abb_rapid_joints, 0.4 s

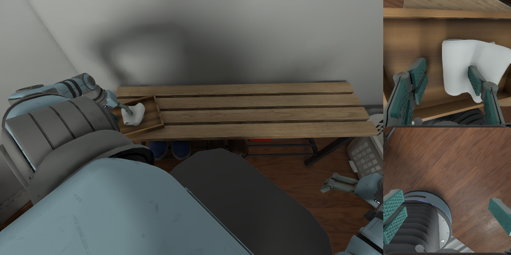R joints 32 0 84 0 -115 0, 454 -212 599, 0 0 -100, 0 -100 0, 120. L joints -19 61 48 100 -53 7, 204 596 488, 23 -12 -96, 85 -45 26, 64. Torso joints 122. Camera 82 47 1188, 36 35 -86, 69 -72 -1
T_ROB_R: MoveAbsJ [31.7,0.0,83.8,0.0,-114.9,0.0], vmax, fine, tool0;
T_ROB_R: g_MoveTo 119.9;
T_ROB_L: MoveAbsJ [-18.8,60.5,48.1,99.9,-52.9,6.9], vmax, fine, tool0;
T_ROB_L: g_MoveTo 64.5;
Set_torso [122.2];

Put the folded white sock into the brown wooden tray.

T_ROB_R: MoveAbsJ [31.7,-0.1,83.8,-0.2,-115.0,0.0], vmax, fine, tool0;
T_ROB_R: g_MoveTo 120.0;
T_ROB_L: MoveAbsJ [-20.7,61.7,49.5,100.9,-52.4,7.8], vmax, fine, tool0;
T_ROB_L: g_MoveTo 64.2;
